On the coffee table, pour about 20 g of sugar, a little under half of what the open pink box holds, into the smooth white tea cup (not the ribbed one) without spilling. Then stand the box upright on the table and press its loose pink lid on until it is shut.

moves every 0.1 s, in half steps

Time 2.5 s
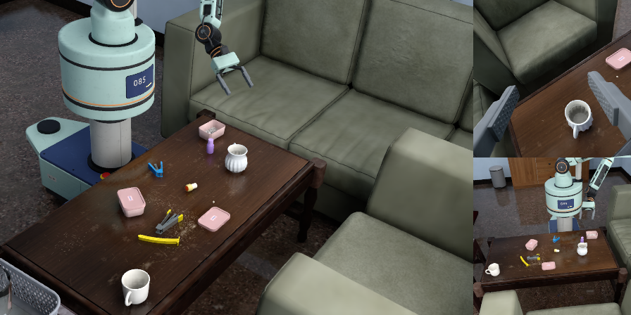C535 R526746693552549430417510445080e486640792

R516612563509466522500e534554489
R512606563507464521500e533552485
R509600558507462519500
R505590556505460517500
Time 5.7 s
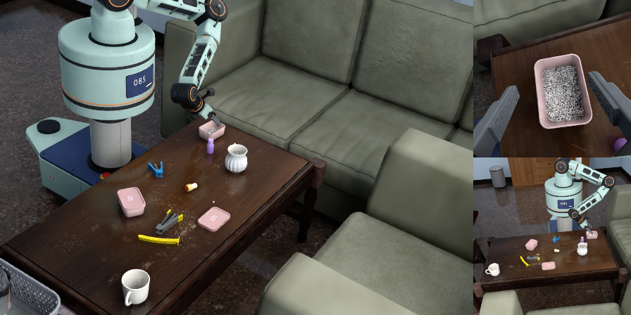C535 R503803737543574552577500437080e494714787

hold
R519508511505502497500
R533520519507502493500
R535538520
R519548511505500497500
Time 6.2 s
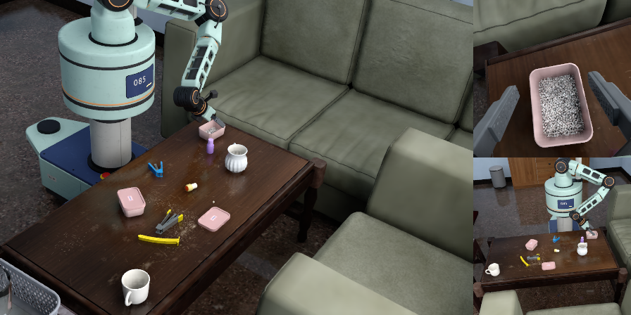C535 R507805739545572553577500436080e495714786

R506552503
R500546498
R500530500
hold
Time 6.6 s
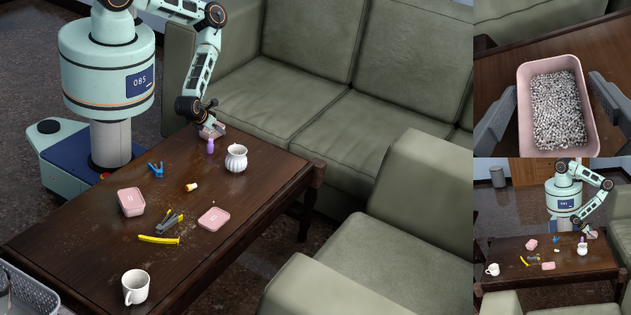C535 R508814740545570555577500436080e494719783

hold
R500498500500500500477
hold
hold
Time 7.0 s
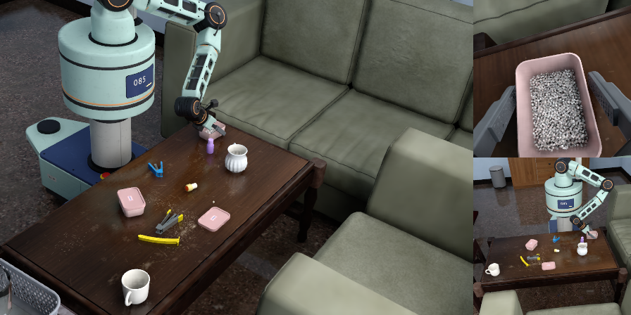C535 R508815740545571555577500436074e494719783

hold
R500500500
hold
hold
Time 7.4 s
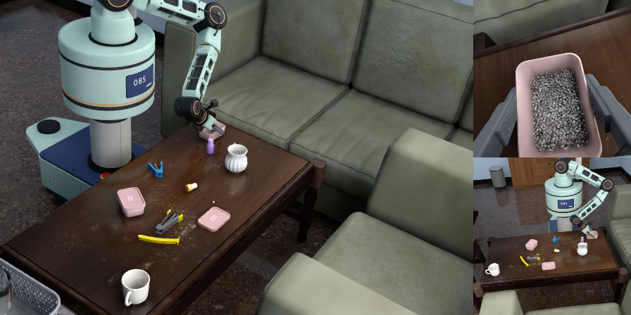C535 R508815740545571555577500436066e494719783

hold
R500476500
R499450496500502500500
R499418484498506500500
R496408463500512500500
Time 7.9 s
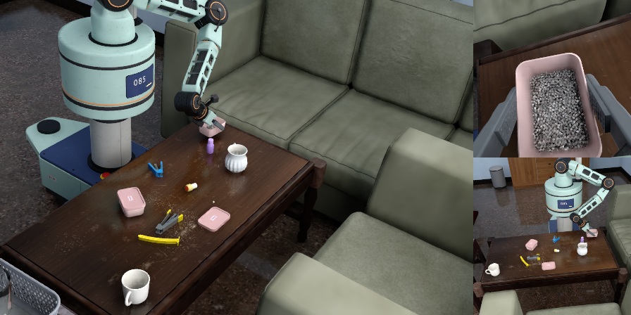C535 R508808739546571554576500435066e495714784

R491422430500522500500
R488448399502532500500
R485474376500538500500
R484488368500540500500
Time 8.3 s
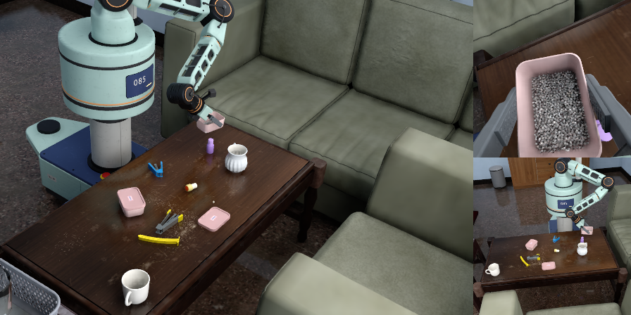C535 R507797726553571547566500425066e501710774

R483494368500540498500e540492373
R481496367500540498500e537484368
R481496367500540500500e528484375
R481496367500540502500
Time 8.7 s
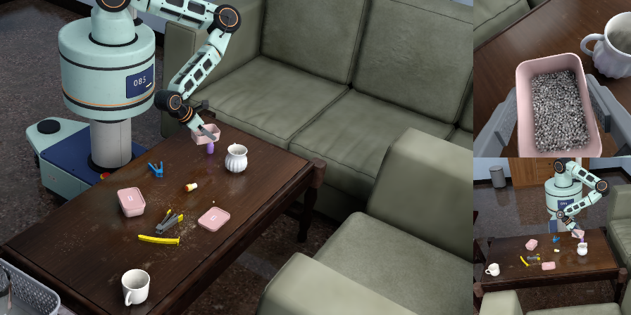C535 R504796699564570530542500409066e508709751

R481494367498542500500
R479494367498542500500
R477494367498542500500
R477496367500542500500
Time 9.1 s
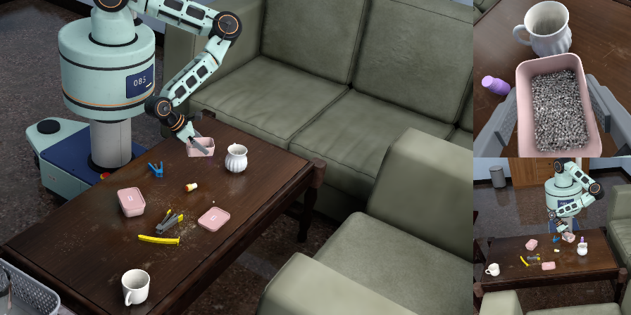C535 R500795675570571513518500402066e509708733

R477496365500542500500
R477494367500540500500
R477494367500540500500
R478494369498540500500
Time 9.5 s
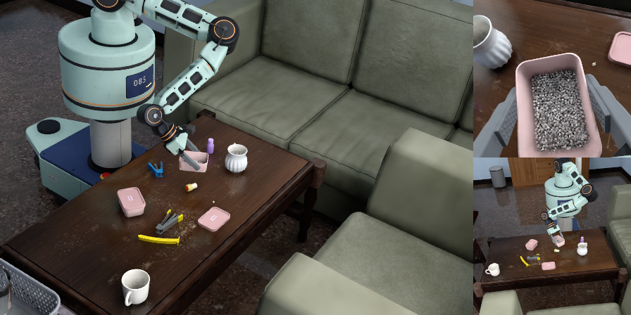C535 R496795650571570495492501400066e507706715

R477494367498542500500
R476494369498542502500
R475494366500542502500
R474494368500540500500
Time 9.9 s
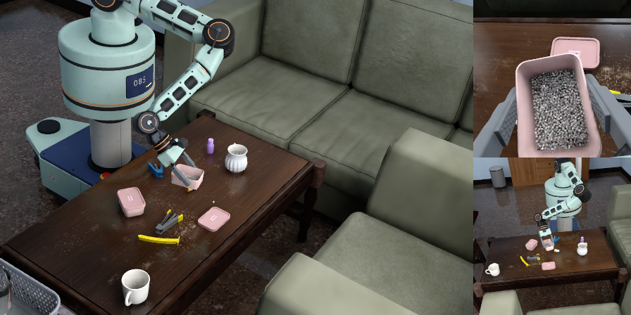C535 R493794629568571479470500405066e503702702

R472494368500540500500
R472494370500542500500
R474494368498542500500
R472494368498542500500
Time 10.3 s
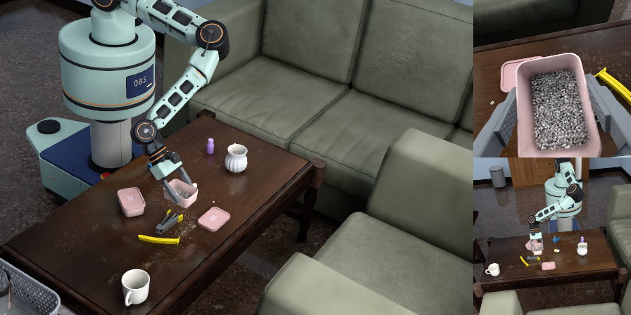C535 R487793601559571461444501417066e498699689

R468492369498542500500e468492446
R472492370500540502500e466496448
R472494372500540502500
R476494373500540500500
